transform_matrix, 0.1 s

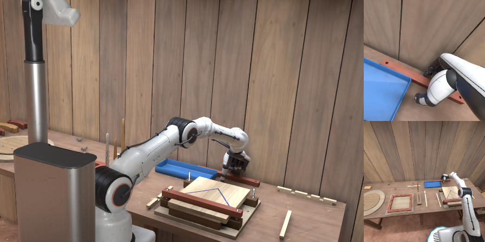R 910 -124 23, 2 24 -97, 100 -8 0, 44, tips 21 22 177, 21 112 179, 9 62 105, -14 57 93, -31 55 84. Base. Camera -826 -618 790, 88 39 -27, 41 -91 6
matrix: 0.075 0.997 0.016 0.910 0.969 -0.076 0.237 -0.124 0.237 -0.002 -0.971 0.023; gripper: 0.044; thumb: 0.021 0.022 0.177; index: 0.021 0.112 0.179; middle: 0.009 0.062 0.105; ring: -0.014 0.057 0.093; little: -0.031 0.055 0.084
base: 0.000 0.000 0.000

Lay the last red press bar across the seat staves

matrix: 0.073 0.997 0.015 0.910 0.968 -0.074 0.239 -0.125 0.240 -0.003 -0.971 0.023; gripper: 0.029; thumb: 0.022 0.029 0.176; index: 0.022 0.104 0.178; middle: 0.009 0.062 0.104; ring: -0.014 0.057 0.092; little: -0.030 0.056 0.083
